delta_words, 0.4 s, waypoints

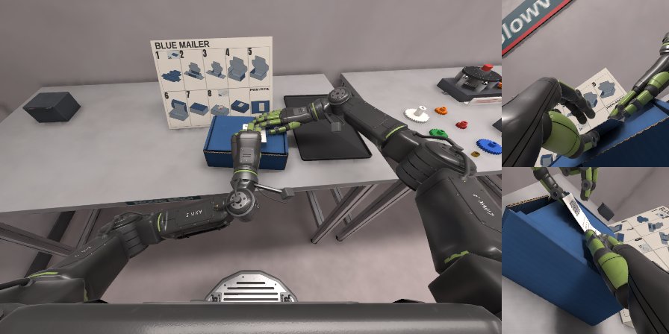R 100 459 492, -37 93 3, -93 -37 4, 30, tips 56 104 74, 27 143 97, 5 153 102, -17 145 98, -40 121 88. L 9 376 405, 4 47 88, -3 88 -47, 16, tips 15 -29 124, 24 -60 125, 6 -60 125, -10 -39 64, -21 -39 59. Base. Head 0 52. Camera 1311, 0 79 61, 100 0 0

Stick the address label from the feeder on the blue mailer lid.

R right 1 down 6 tipnear 1 tipright 1 close 3t500500500i500499501m499494506r500497503l500502497 L left 13 up 20 near 29 tipaway 0 close 3t499497500i499500500m500500500r500499502l500500500
